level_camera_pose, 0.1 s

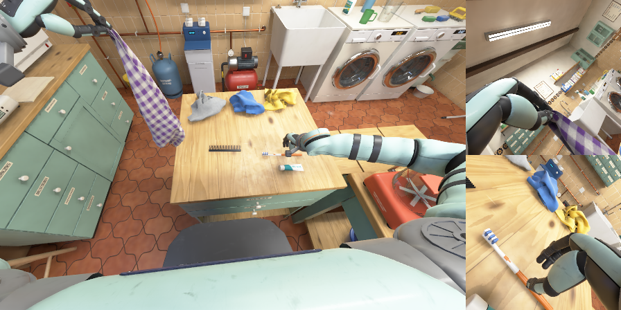R 237 551 376, 0 100 0, -10 0 99, 26, tips 13 20 105, 18 59 105, 4 59 105. L -245 124 356, 48 64 60, -40 77 -50, 0, tips 14 -41 102, 16 -48 106, 4 -37 101. Base. Head -6 54. Camera 1424, 1 85 53, 100 -1 0
R559638344500600500490500599026t500500500i500500500m500500500 L439531339548564560460577450000t500500500i500500500m500500500 B500500500 E500500

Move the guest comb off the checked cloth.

R558638344500600500490500600026t500499500i500501500 L439531339548564560459577450000t502484491i500520491m500501499
